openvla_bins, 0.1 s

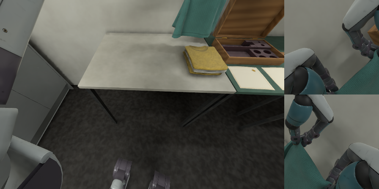R 413 -523 441, 1 41 91, -35 -86 39, 0, tips 25 48 154, 29 70 154, 7 64 154. L 267 -543 452, 2 42 91, -35 85 -38, 0, tips 20 -45 153, 29 -62 155, 7 -61 154. Base. Head 17 57. Camera 412, 0 -55 -84

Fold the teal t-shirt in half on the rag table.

128 128 128 128 128 128 0 128 128 128 128 128 128 128 128 128 128 128 128 128 128 128 0 128 128 128 128 128 128 128 128 128 125 115 131 128 128
